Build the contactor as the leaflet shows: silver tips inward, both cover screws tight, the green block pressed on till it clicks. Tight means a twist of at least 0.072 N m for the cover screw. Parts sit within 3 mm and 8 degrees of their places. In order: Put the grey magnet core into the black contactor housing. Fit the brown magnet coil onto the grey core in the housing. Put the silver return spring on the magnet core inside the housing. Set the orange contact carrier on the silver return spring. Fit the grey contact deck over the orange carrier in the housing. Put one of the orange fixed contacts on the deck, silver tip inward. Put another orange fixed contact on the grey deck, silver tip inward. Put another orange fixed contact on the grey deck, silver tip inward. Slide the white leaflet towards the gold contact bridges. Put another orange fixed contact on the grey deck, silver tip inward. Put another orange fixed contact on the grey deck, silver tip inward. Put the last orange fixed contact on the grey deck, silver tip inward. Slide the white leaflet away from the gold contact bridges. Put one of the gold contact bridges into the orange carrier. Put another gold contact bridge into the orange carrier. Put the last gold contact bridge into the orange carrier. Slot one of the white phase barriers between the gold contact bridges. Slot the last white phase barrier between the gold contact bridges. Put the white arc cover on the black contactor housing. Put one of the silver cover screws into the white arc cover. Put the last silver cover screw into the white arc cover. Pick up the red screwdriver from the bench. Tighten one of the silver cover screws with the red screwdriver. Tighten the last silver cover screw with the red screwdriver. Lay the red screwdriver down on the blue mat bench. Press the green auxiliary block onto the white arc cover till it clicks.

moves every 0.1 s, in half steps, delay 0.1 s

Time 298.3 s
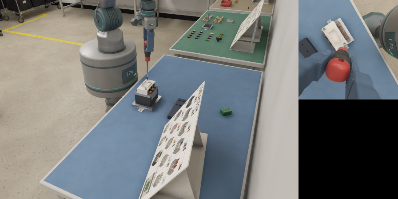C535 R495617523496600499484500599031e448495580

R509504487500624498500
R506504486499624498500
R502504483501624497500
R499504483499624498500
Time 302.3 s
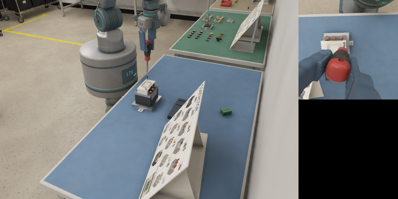C535 R498615521496600501560501580031e450495578

R484498516501380502500
R481498513499380503500
R481498508498380502500
R479496504500380502500
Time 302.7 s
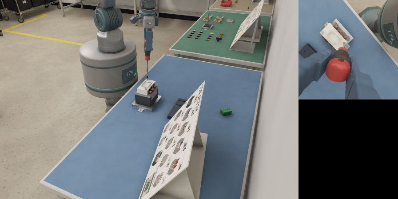C535 R496615523496600499490501599031e447495581

R479496499499386502500
R485498498499426502500
R494498500499470501500
R499498501
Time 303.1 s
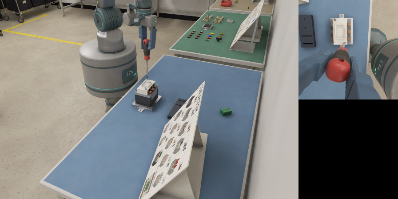C535 R492615523498600497425500566031e444495584

hold
R498498501500500497500
hold
hold
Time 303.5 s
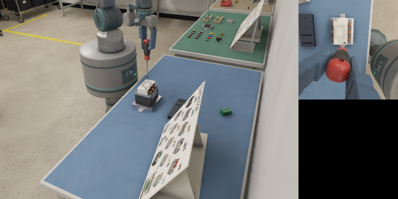C535 R492615523498600497424501565031e444495584

hold
R497498503
R496502501
R496508501
R498512501500506500500
R507508505500546500500
